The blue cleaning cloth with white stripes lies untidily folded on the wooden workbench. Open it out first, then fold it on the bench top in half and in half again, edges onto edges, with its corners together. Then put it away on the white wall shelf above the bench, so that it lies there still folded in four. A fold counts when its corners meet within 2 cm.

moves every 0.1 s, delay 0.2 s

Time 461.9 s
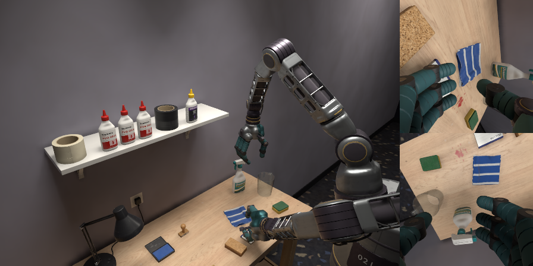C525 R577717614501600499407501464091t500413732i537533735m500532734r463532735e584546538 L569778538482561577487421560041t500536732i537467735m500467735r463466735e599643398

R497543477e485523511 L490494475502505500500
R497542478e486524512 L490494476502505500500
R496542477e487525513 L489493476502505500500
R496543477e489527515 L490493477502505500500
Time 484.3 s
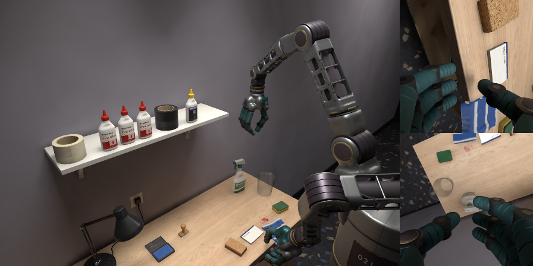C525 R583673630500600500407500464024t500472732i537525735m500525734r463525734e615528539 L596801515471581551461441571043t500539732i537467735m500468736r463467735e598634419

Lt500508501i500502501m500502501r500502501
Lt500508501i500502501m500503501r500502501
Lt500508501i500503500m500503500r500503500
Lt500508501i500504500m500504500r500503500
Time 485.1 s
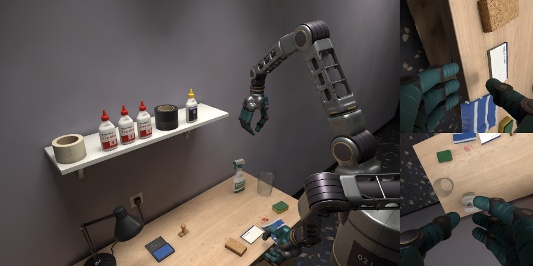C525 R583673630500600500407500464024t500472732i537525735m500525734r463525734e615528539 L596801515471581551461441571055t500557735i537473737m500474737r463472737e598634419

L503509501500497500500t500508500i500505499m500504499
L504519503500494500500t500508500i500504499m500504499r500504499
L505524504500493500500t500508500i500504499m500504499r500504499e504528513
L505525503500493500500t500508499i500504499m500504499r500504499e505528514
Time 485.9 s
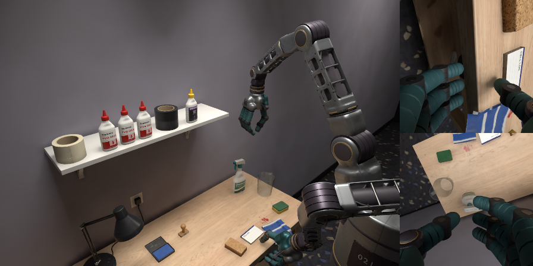C525 R583673630500600500407500464024t500472732i537525735m500525734r463525734e615528538 L598814517466581547453442566063t500574735i537483735m500483735r463482735e600648424

R501499500 Lt500505500i500501500
L500502500498500499500t500504500
hold
Lt500500501
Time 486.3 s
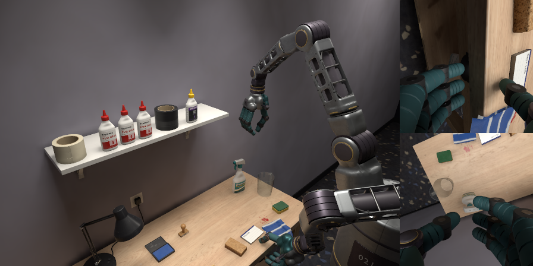C525 R583673629500600500407500464024t500472732i537525735m500525734r463525734e615528539 L599817517463580547451440563073t500585734i537484735m500484735r463484735e601654423

Lt500508499
L500499500t500496502
Lt500496502
Lt500496502
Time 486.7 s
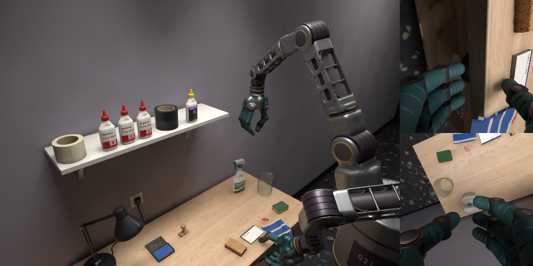C525 R583673630500600500407500464024t500472732i537525735m500525734r463525734e615528539 L599817517463580547451440563078t500590734i537484735m500484735r463484735e601654424

Lt500496502
Lt500497502
Lt500498501
Lt500501501
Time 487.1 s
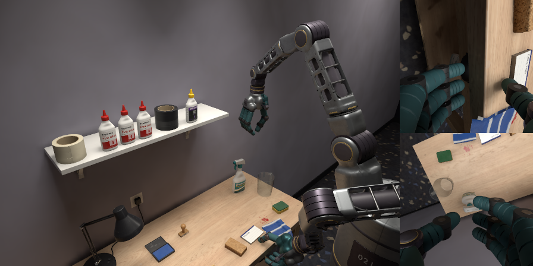C525 R583673630500600500407500464024t500472732i537525735m500525734r463525734e615528539 L599817518463580547451440563077t500589736i537484735m500484735r463484735e601653424

Lt500504500
Lt500507499
Lt500508498
Lt500508498
Lt500507499
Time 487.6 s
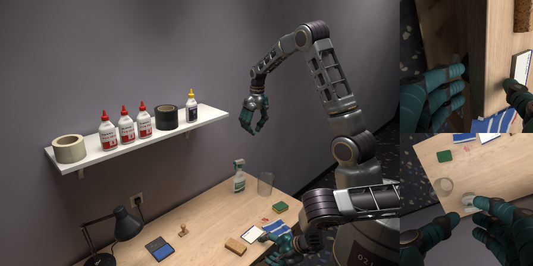C525 R583673630500600500407500464024t500472732i537525735m500525734r463525734e615528539 L599817518463580546451441563081t500593736i537484735m500484735r463484735e601653424

L502497500t500502500
L504489500t500501501
L505481500t500501500
L504484500
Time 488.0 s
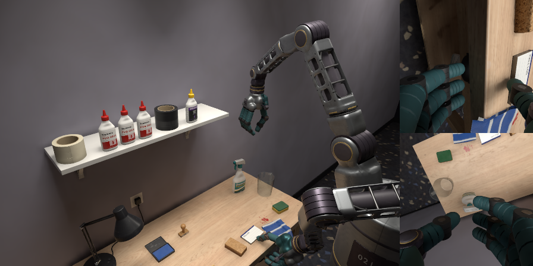C525 R583673630500600500407500464024t500472732i537525735m500525734r463525734e615528539 L599817518463581546450441564089t500601735i537484735m500484735r463484735e601653425

Lt500503500
hold
Lt500502500
Lt500499501
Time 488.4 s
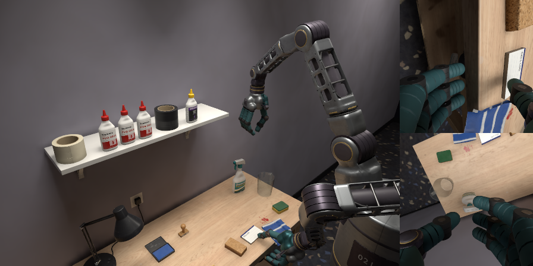C525 R583673630500600500407500464024t500472732i537525735m500525734r463525734e615528539 L600812517463581546450442564090t500602735i537484735m500484735r463484735e600648425

Lt500503500
Lt500503499
Lt500505499
Lt500505499
Lt500503499
Lt500503499
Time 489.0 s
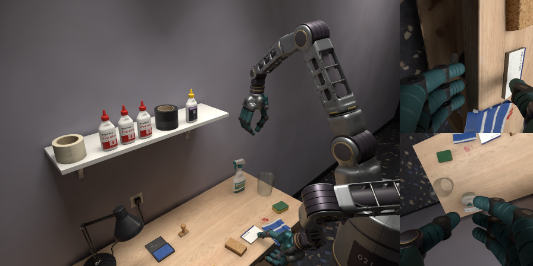C525 R583673630500600500407500464024t500472732i537525735m500525734r463525734e615528539 L600812518463581546450441564095t500607735i537484735m500484735r463484735e600649425

Lt500503499
Lt500502500
Lt500502500
Lt500502500
Lt500503499
Lt500503499
L503499501t500503499e501500506
L508502508e503505514
L514504516t500502500e505510520
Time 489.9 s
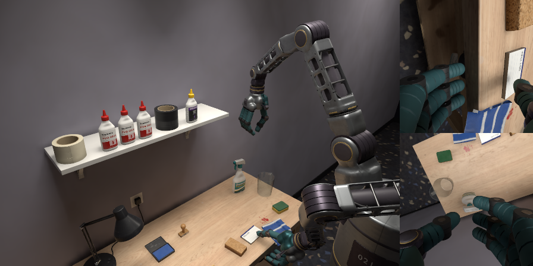C525 R583673630500600500407500464024t500472732i537525735m500525734r463525734e615528539 L600812518463581546450441564103t500615733i537484735m500484735r463484735e600649425

L519506520t500502500e506512523
L519505520t500503499e507512523
L520505520t500504499e507512522
L519504519t500504499e507511520
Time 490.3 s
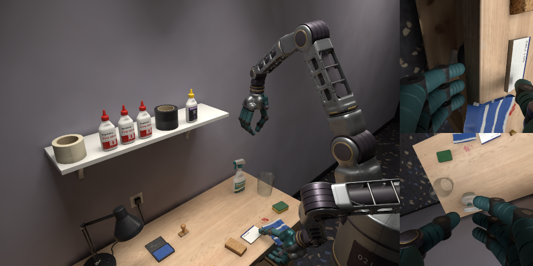C525 R583673630500600500407500464024t500472732i537525735m500525734r463525734e615528539 L605815524464581546450442564105t500617733i537484735m500484735r463484735e601651431

L521505518t500504499e508512521
L520503519t500504498e508511519
L521503519t500505498e509510522
L520502519t500505498e510503529
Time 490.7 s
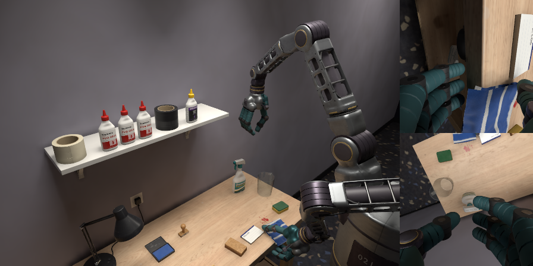C525 R583673630500600500407500464024t500472732i537525735m500525734r463525734e615528538 L613817532463581546450441564110t500622731i537485735m500484735r463484735e604656439

L521501519e512498536
L520501517t500504498e513495537
L513500511t500504498e510497526
L505499504t500504498e504497511
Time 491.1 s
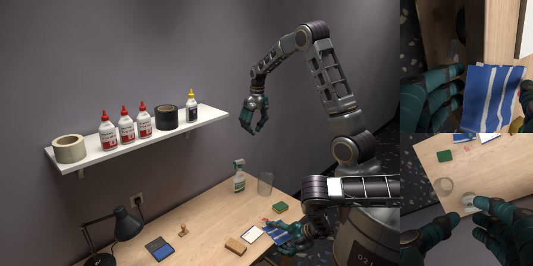C525 R583673630500600500407500464024t500472732i537525735m500525734r463525734e615528538 L621819540463581546450441564115t500627729i537485735m500484735r463484735e608658451

Le501499503
Lt500503499
Lt500503499
Lt500503498
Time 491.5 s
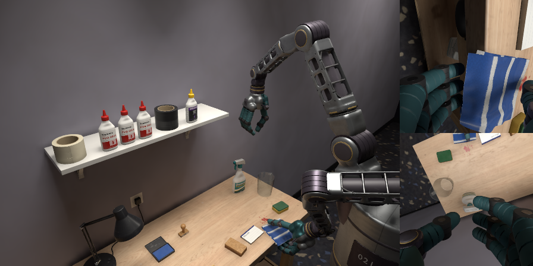C525 R583673630500600500407500464024t500472732i537525735m500525734r463525734e615528539 L623819542463581546450441564119t500631727i537485735m500484735r463484735e611657457

Lt500505497
L500498499t500504498
hold
hold
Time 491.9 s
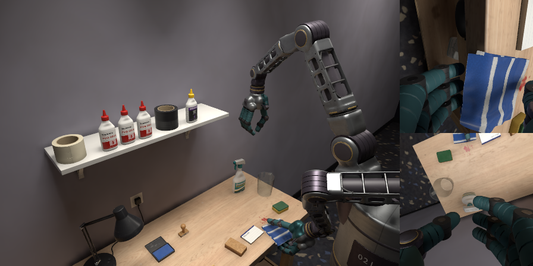C525 R583673630500600500407500464024t500472732i537525735m500525734r463525734e615528539 L623819542463581546450441564123t500635725i537485735m500484735r463484735e611657457

Lt500501499
Lt500501499
L501497499e501497504
L501494499500498500500e502492509
L501491500e503488513
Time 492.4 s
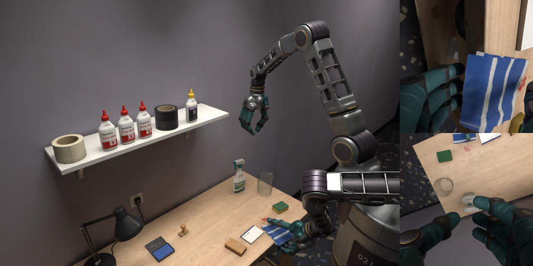C525 R583673630500600500407500464024t500472732i537525735m500525734r463525734e615528539 L623819542463581546450441564126t500638723i537485735m500484735r463484735e611657457

L502490500500498500500e504489514
L501490500500498500500e503488512
L501490500e502491508
L500490500e500493503
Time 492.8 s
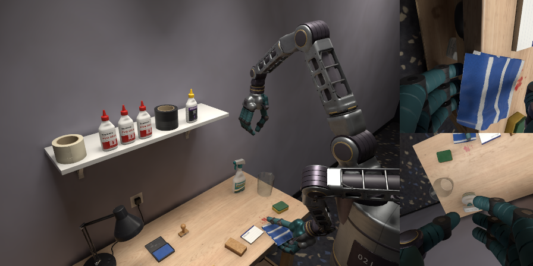C525 R583673630500600500407500464024t500472732i537525735m500525734r463525734e615528539 L623816542462581545449441563126t500638723i537485735m500484735r463484735e611653461

L501491499e499493501
L501491499e499493501
L501490499e500494502
L501490499e500493502
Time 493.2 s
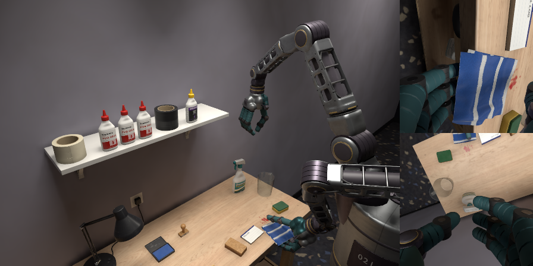C525 R583673630500600499407500464024t500472732i537525735m500525734r463525734e615528539 L623813542462581544448442562126t500639723i537485735m500484735r463484735e611649462

L502490499e500494502
L502491499e500494502
L501491498
L500490499
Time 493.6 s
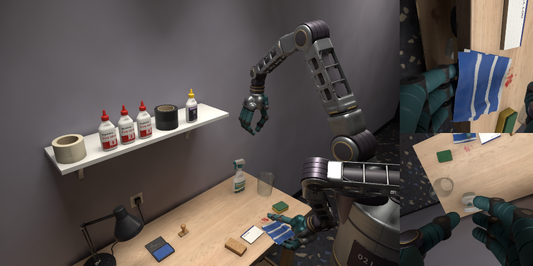C525 R583673630500600500407500464024t500472732i537525735m500525734r463525734e615528539 L623809542462581545448441562126t500639723i537485735m500484735r463484735e611645462

L501490499
L501492499
hold
hold
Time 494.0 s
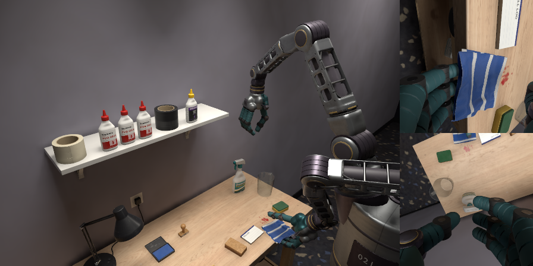C525 R583673630500600500407500464024t500472732i537525735m500525734r463525734e615528539 L623806542462581545448442562126t500639723i537485735m500484735r463484735e610642461

hold
Lt500501499
Lt500493504
Lt500492505
Lt500491505
Lt500491505
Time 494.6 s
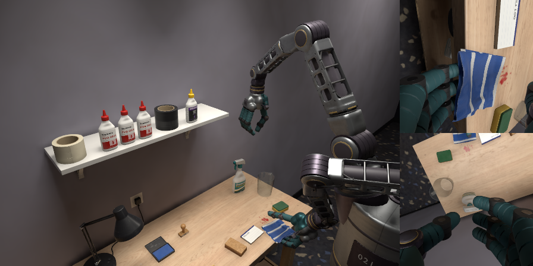C525 R583673630500600500407500464024t500472732i537525735m500525734r463525734e615528539 L623805542462581544448442562126t500638723i537485735m500484735r463484735e610642461

Lt500492504
Lt500491504
Lt500491504
Lt500491504
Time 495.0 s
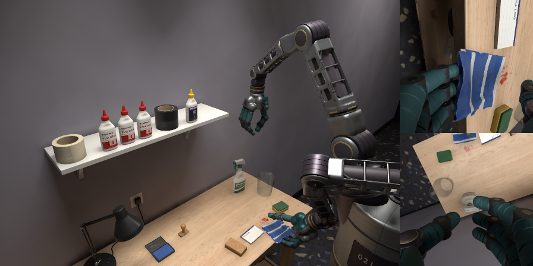C525 R583673630500600500407500464024t500472732i537525735m500525734r463525734e615528539 L623805542462581544448442562115t500627729i537485735m500484735r463484735e610642461

Lt500491504
Lt500491504
Lt500491504
Lt500491503
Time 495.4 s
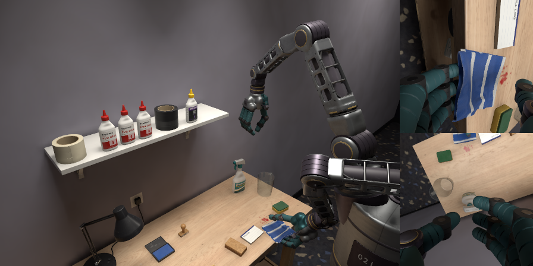C525 R583673630500600500407500464024t500472732i537525735m500525734r463525734e615528539 L623805542462581544448442562105t500618734i537485735m500484735r463484735e610642461

L501497499t500491503
Lt500491503
L501496500t500491503
L501496500t500491503
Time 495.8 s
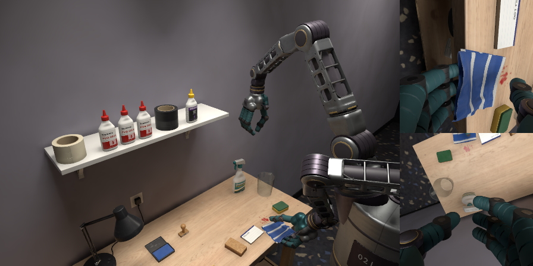C525 R583673630500600500407500464024t500472732i537525735m500525734r463525734e615528539 L623805542462581544448442562095t500607738i537485735m500484735r463484735e610642461

Lt500491503
Lt500491502
Lt500490502
Lt500490502
